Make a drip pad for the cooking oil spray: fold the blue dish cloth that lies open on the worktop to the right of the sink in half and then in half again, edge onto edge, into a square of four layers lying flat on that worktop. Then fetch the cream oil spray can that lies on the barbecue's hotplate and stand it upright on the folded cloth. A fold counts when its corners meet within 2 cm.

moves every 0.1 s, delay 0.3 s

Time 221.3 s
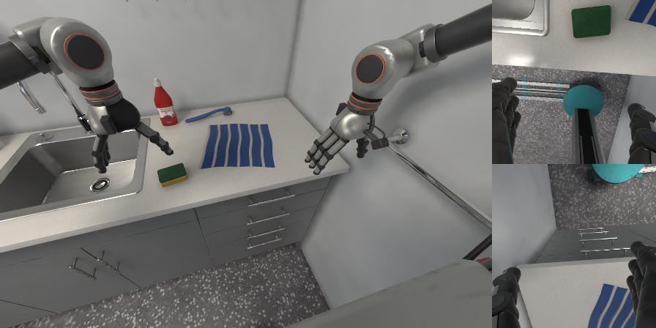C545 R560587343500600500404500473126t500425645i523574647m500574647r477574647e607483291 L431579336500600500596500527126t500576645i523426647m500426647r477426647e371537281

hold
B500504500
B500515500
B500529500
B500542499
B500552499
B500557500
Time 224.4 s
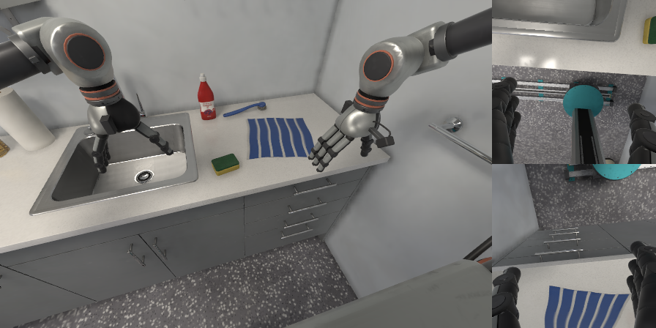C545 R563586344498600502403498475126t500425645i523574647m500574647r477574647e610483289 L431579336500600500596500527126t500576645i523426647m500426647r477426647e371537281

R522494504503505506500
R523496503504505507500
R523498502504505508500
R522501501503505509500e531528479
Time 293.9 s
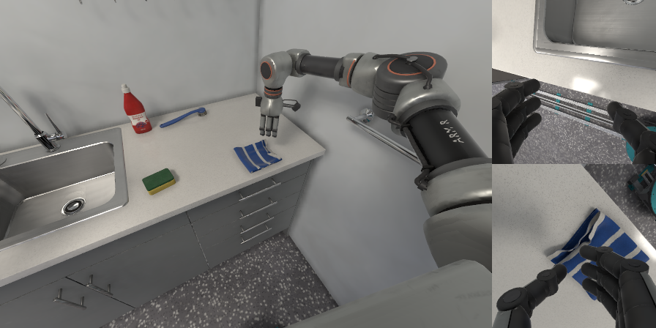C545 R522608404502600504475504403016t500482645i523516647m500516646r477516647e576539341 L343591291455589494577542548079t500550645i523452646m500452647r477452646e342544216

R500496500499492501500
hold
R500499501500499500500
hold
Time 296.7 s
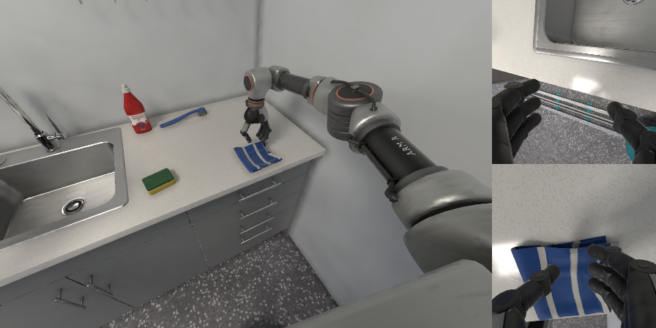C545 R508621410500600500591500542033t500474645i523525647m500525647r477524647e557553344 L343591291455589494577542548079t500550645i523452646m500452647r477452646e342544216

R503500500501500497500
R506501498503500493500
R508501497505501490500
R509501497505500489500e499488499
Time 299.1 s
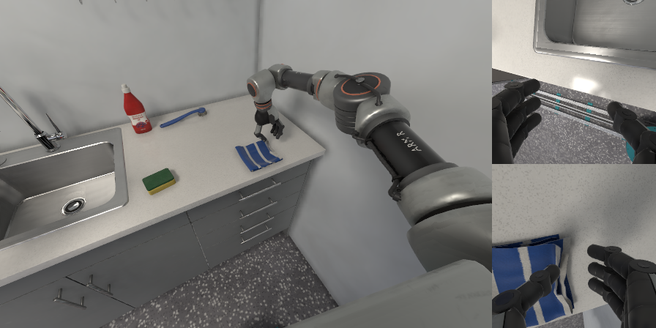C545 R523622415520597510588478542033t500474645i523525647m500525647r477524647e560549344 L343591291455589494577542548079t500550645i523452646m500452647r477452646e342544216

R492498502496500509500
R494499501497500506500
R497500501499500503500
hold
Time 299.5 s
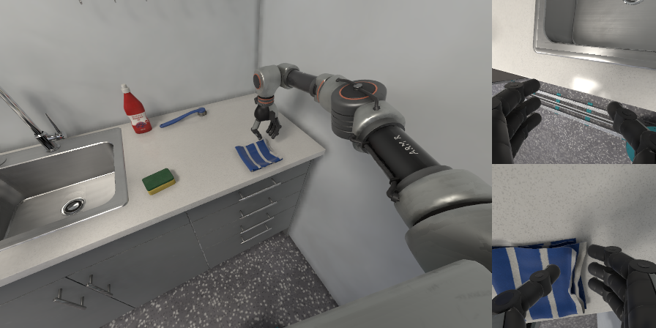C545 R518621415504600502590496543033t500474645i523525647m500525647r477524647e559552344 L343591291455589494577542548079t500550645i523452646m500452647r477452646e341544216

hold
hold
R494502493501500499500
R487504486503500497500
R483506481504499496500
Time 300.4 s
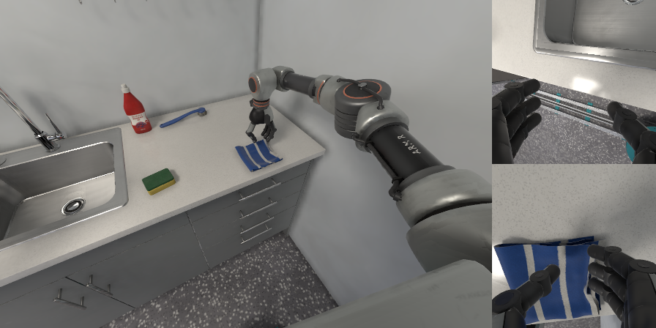C545 R512622410504600504590495544033t500474645i523525647m500525647r477524647e561552344 L343591291455589494577542548079t500550645i523452646m500452647r477452646e341544216

R500510500500500499500
R500504500
hold
R500501500
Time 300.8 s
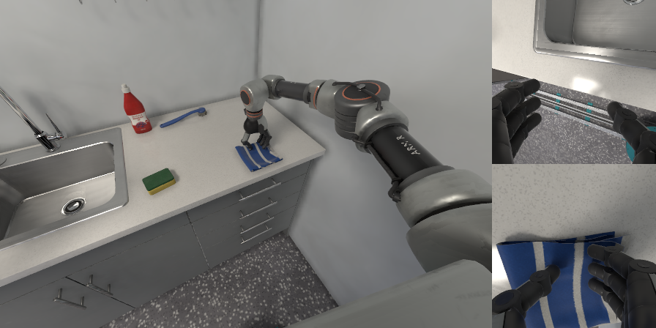C545 R509628407507599507589490544033t500474645i523525647m500525647r477524647e561553344 L343591291455589494577542548079t500550645i523452646m500452647r477452646e342544216

hold
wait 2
R501501500500500501500t500493501i500506500m500506500r500506500
R503502501499500502500t500485500i500511500m500511500r500512500
R504503502498500503500t500477500i500516500m500516500r500516500
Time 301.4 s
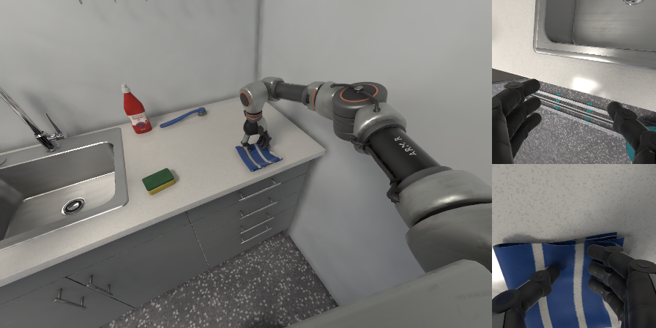C545 R509630407508599507589490543033t500474645i523524647m500525647r477524647e560554344 L343591291455589494577542548079t500550645i523452646m500452647r477452646e342544216

R503503502498500503500t500473499i500516500m500516500r500516500
R503503502499500503500t500476498
R503503502499500503500t500482498
R503502502t500489498
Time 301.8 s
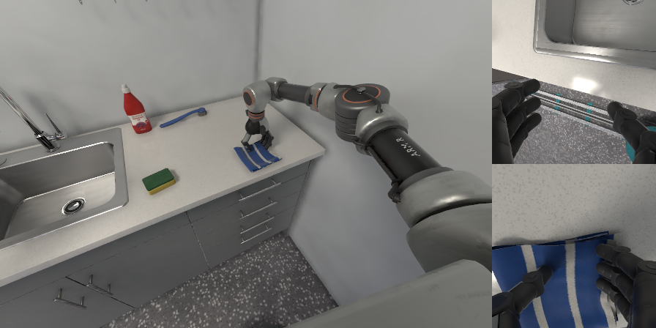C545 R510630407504600506590494543058t500461645i523537647m500537647r477537647e562554344 L343591291455589494577542548079t500550645i523452646m500452647r477452646e341544216

R503501502499500501500t500495499
R503500501t500499500
R503500501500500501500t500503501
R503500502500500502500t500506502
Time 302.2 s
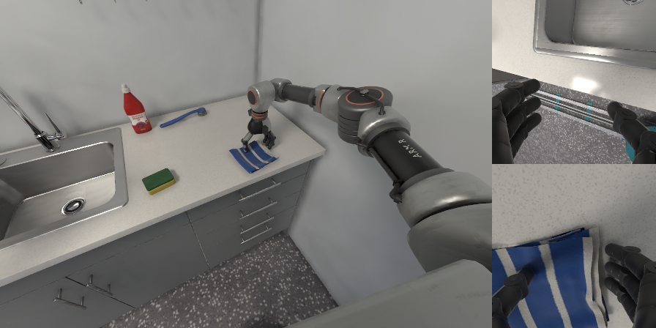C545 R511631408501600504590497544085t500442643i523545647m500545647r477545647e564556344 L343591291455589494577542548079t500550645i523452646m500452647r477452646e342544216

R503501502499500502500t500509502
R503502502498499502500t500509501
R503502502499499502500t500507501
R503503502500500502500t500505500r500502500
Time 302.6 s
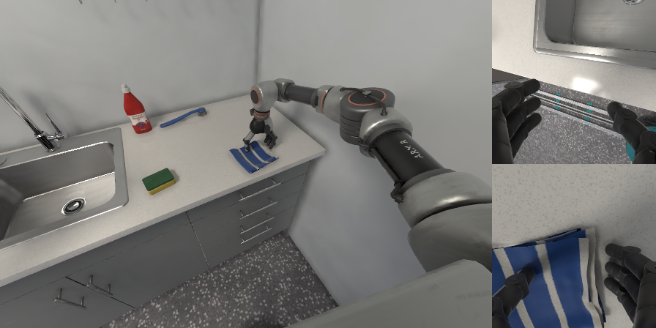C545 R513631409499600503590500544085t500443644i523545647m500545647r477545647e565556344 L343591291455589494577542548079t500550645i523452646m500452647r477452646e342544216

R502501501r500503500
R503494501r500504500
R503486503499500500500r500504500
R505480508499500499500r500501500
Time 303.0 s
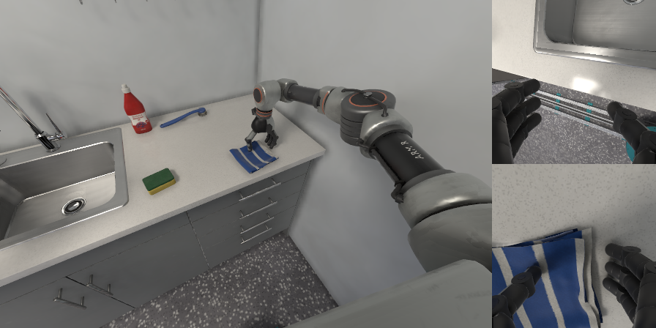C545 R514630409496600502590503544076t500452645i523545647m500545647r477543646e566557344 L343591291455589494577542548079t500550645i523452646m500452647r477452646e342544216

R507480513499500498500
R507484514499500497500r500499500
R506489512
hold
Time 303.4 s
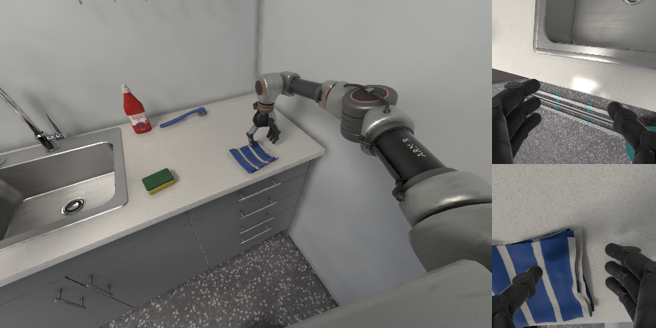C545 R515625411497600501590503544075t500452645i523545647m500545647r477546647e565555343 L343591291455589494577542548079t500550645i523452646m500452647r477452646e341544216

R501499502500500499500
hold
R500500500
R499499499
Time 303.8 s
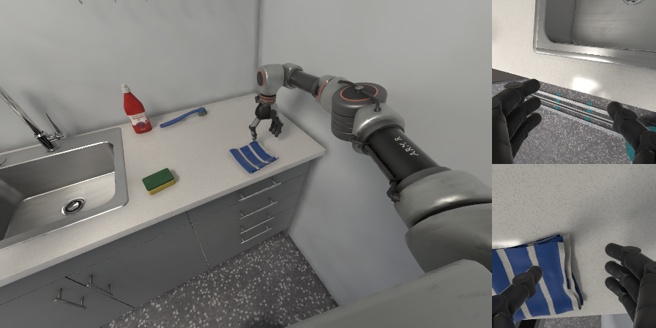C545 R518620416499600500590501544075t500453645i523545647m500545647r477546647e559554344 L343591291455589494577542548079t500550645i523452646m500452647r477452646e342544216

R491496493
R482493485
R475490478
R472488475
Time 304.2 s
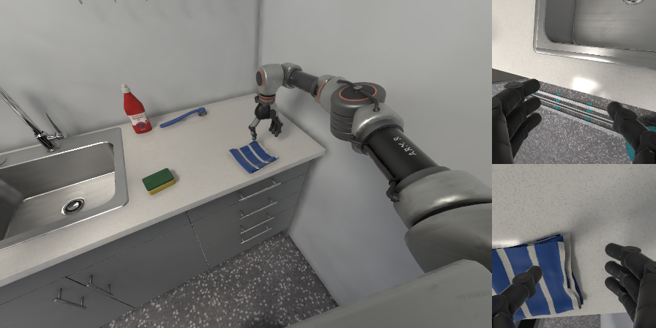C545 R517620415500600500590500544075t500453645i523545647m500545647r477546647e559553344 L343591291455589494577542548079t500550645i523452646m500452647r477452646e342544216

R475490479
R482493485
R491497492
hold
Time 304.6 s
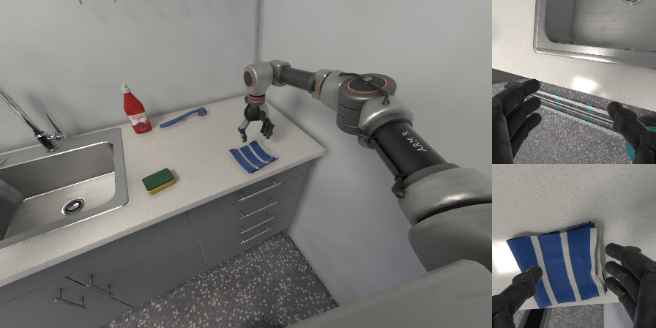C545 R508616407500600500590500544075t500453645i523545647m500545647r477546647e561549344 L343591291455589494577542548079t500550645i523452646m500452647r477452646e341544216

hold
hold
R504504505498498502500
R509509510496496506500
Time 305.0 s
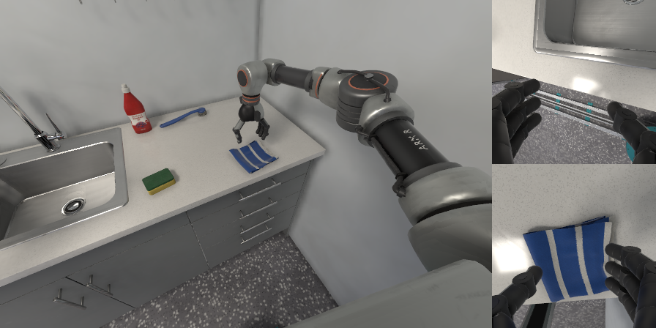C545 R503614403500600500590500544075t500453645i523545647m500545647r477546647e561547344 L343591291455589494577542548079t500550645i523452646m500452647r477452646e342544216

R514513513495494509500
R517514516494494510500
R516515516494494510500
R513516513495495509500
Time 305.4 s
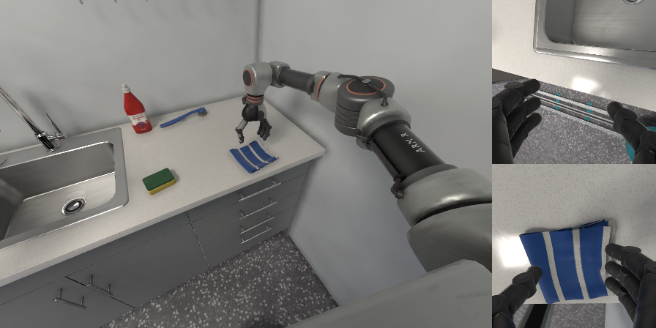C545 R505616406494600496588507548075t500453645i523545647m500545647r477546647e561550344 L343591291455589494577542548079t500550645i523452646m500452647r477452646e342544216

R507518507498497505500
R502518502500499502500
R499513500
R498508499
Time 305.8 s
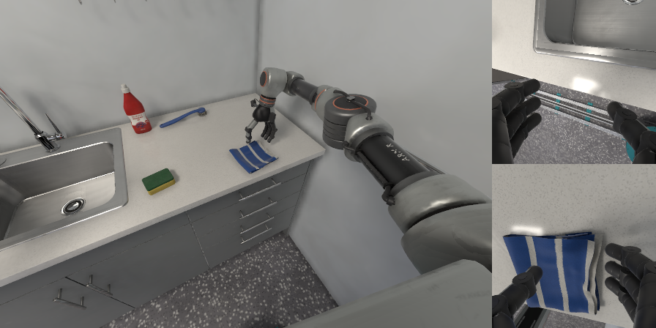C545 R511622411482597487582523553075t500453645i523545647m500545647r477546647e556559343 L343591291455589494577542548079t500550645i523452646m500452647r477452646e341544216

R495503499
R493500498
R492501497
R492500498
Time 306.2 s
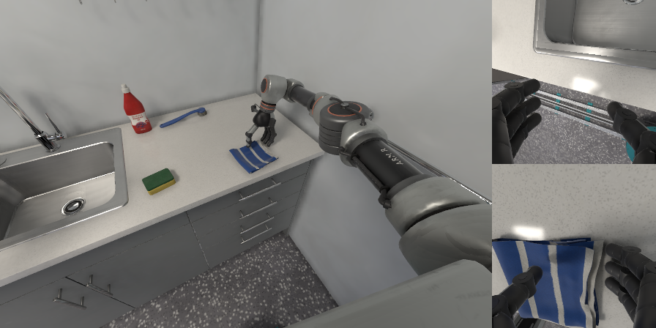C545 R511628411480597486581524554075t500453645i523545647m500545647r477546647e555563343 L343591291455589494577542548079t500550645i523452646m500452647r477452646e341544216

R495500499
hold
hold
hold
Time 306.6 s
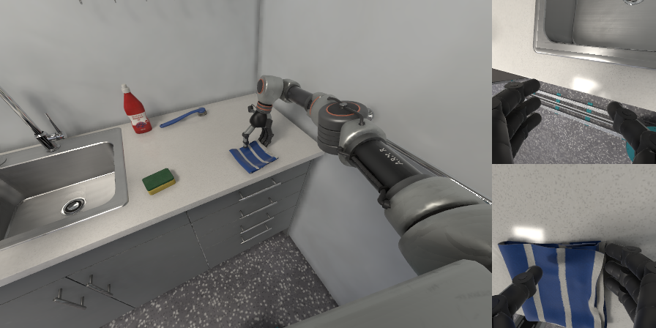C545 R508628410480597487581524554075t500453645i523545647m500546647r477546647e554563343 L343591291455589494577542548079t500550645i523452646m500452647r477452646e342544216

R501497500
R503493501
R504484500
R504477498500500499500
R501474493503500495500
R498476489505500492500
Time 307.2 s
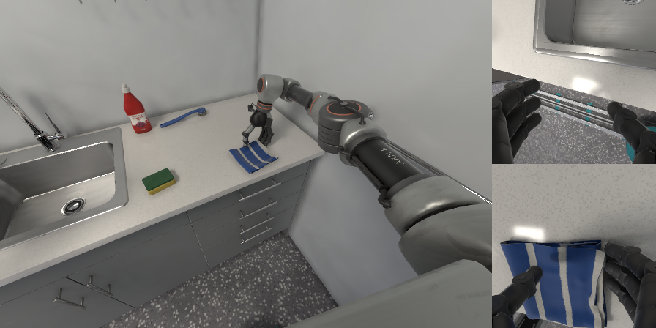C545 R508627410480597487581524554075t500453645i523545647m500546647r477546647e554562343 L343591291455589494577542548079t500550645i523452646m500452647r477452646e342544216

R498485492504500494500
R499495497
hold
hold
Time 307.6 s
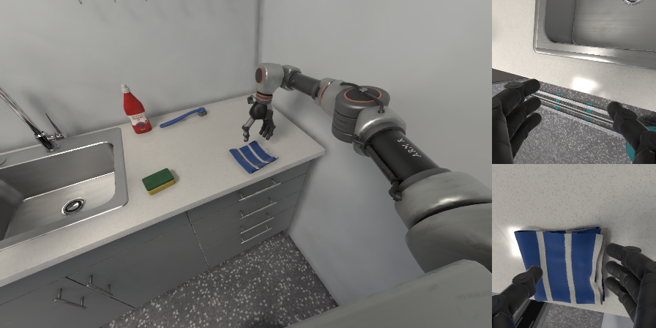C545 R509616408487599491582516555075t500453645i523545647m500546647r477546647e562554344 L343591291455589494577542548079t500550645i523452646m500452647r477452646e341544216

hold
hold
R502495492e511491499 Le500500500
R505490482
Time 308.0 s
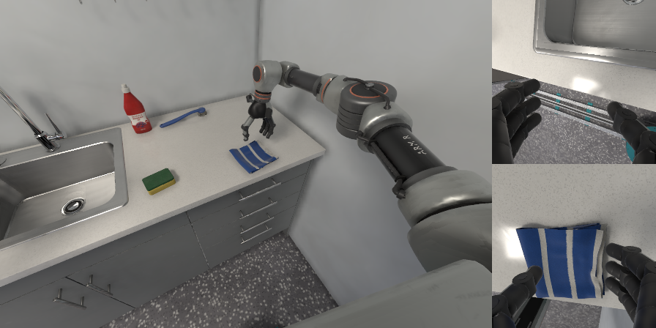C545 R509615407489599492582514555075t500453645i523545647m500546647r477546647e563552344 L343591291455589494577542548079t500550645i523452646m500452647r477452646e342544216

R509484473
R510480466
R511478462
R511478460
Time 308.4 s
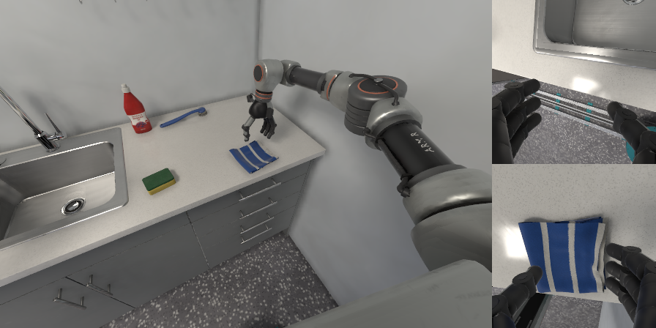C545 R510613403489599492582513555075t500453645i523545647m500546647r477546647e569549343 L343591291455589494577542548079t500550645i523452646m500452647r477452646e342544216

R511477460
R511477460
R511479463
R510481467
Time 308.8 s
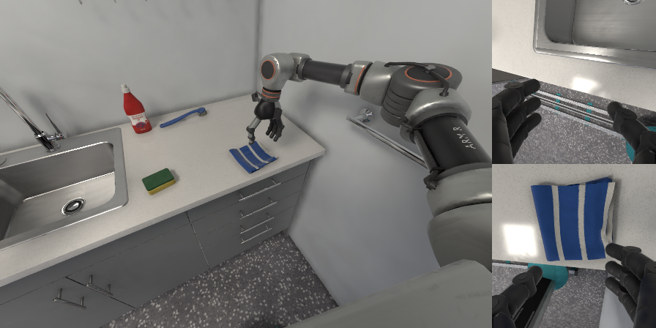C545 R514604387489599493582513555075t500453645i523545647m500546647r477546647e586542340 L343591291455589494577542548079t500550645i523452646m500452647r477452646e341544216

R508485474
R505490483e509491494
R502495492e504494497
hold
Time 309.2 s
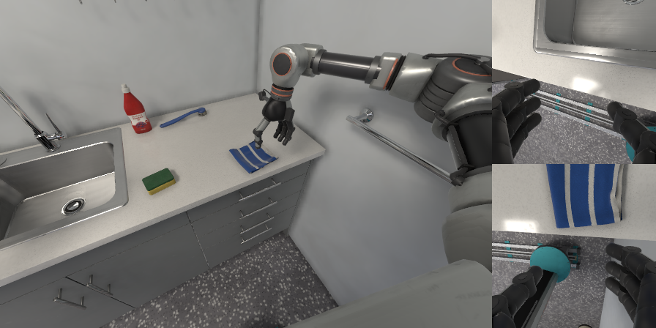C545 R519595371488599493582513555075t500453645i523545647m500546647r477546647e598537335 L343591291455589494577542548079t500550645i523452646m500452647r477452646e341544216

hold
R500500500
hold
B499502500
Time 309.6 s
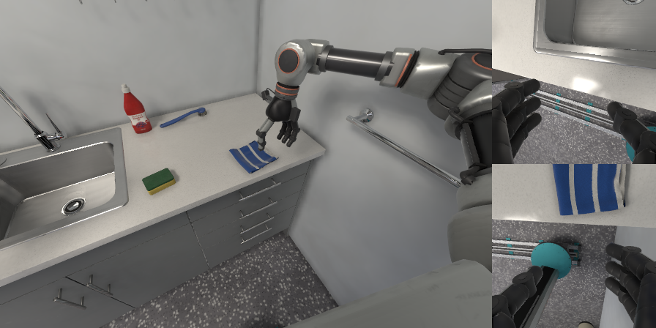C545 R520592366489599493582514555075t500453645i523545647m500546647r477546647e601535333 L343591291455589494577542548079t500550645i523452646m500452647r477452646e342544216

B498507500
B498513500
B497517500
B495522500
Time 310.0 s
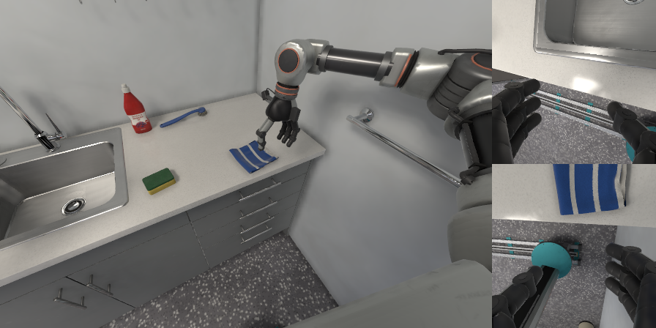C545 R520592366488599492582514555075t500453645i523545647m500546647r477546647e601535333 L343591290455589494577542548079t500550645i523452646m500452647r477452646e341544216

B494527500
B494531500
B493535500
B491540500
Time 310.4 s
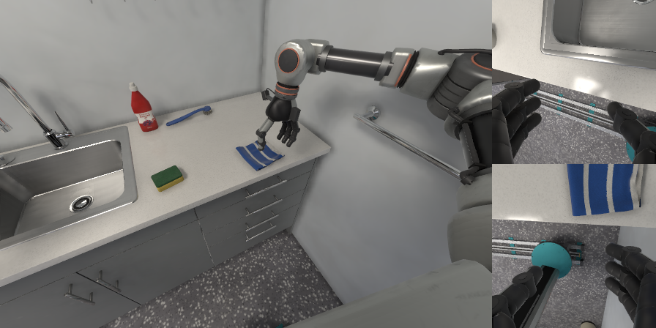C545 R520592366489599492582514555075t500453645i523545647m500546647r477546647e601535333 L343591290455589494577542548079t500550645i523452646m500452647r477452646e341544216

B491544499
B491548499
B489551500
R499500500 B488555500
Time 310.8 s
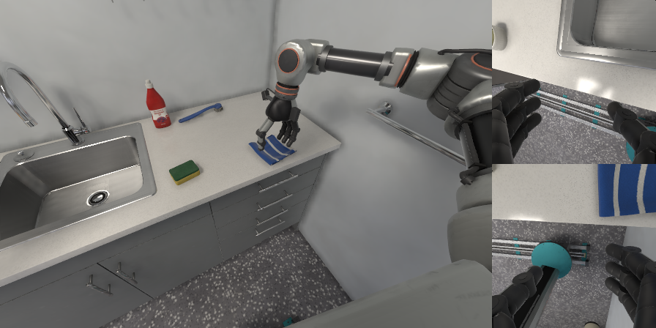C545 R520592366488599492582514555075t500453645i523545647m500546647r477546647e600535332 L343591290455589494577542548079t500550645i523452646m500452647r477452646e341544216

B488558500
B487561500
B487563500
B487565499
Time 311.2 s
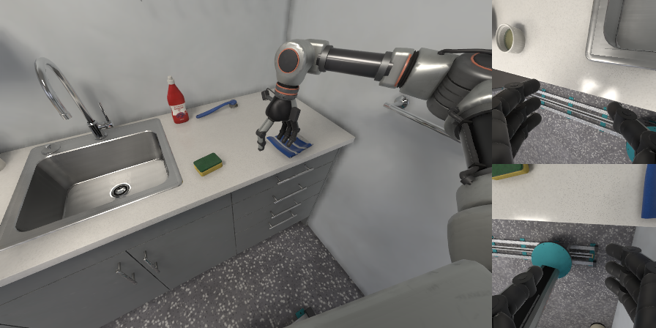C545 R520592366488599492582514555075t500453645i523545647m500546647r477546647e603535334 L343591291455589494577542548079t500550645i523452646m500452647r477452646e344544217

B486567499
B485569500
B485570500
B485571500
